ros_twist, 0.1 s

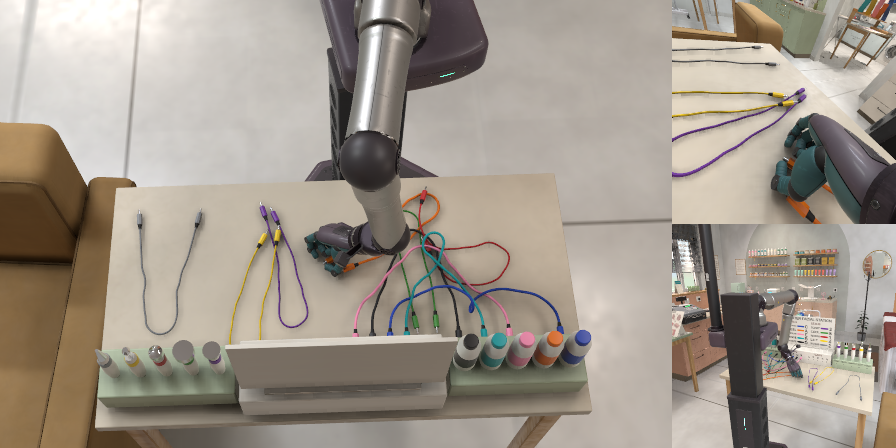R 319 -204 798, 19 -32 -93, -86 -51 0, 12, tips 17 28 106, 17 66 108, 6 43 74, -10 41 66, -21 39 59. Base. Camera 1097 -319 2581, -44 8 -90, 22 98 -1

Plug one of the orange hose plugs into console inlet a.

twist: {linear: {x: 0.010, y: 0.023, z: 0.029}, angular: {x: -0.01, y: 0.00, z: -0.17}}
gripper: {position: 0.012}
thumb: {thumb_x: 0.000, thumb_y: 0.000, thumb_z: 0.000}
index: {index_x: 0.000, index_y: 0.000, index_z: 0.000}
middle: {middle_x: 0.000, middle_y: 0.000, middle_z: 0.000}
ring: {ring_x: 0.000, ring_y: 0.000, ring_z: 0.000}
little: {little_x: 0.000, little_y: 0.000, little_z: 0.000}
cmd_vel: {linear: {x: 0.000, y: 0.000}, angular: {z: 0.00}}
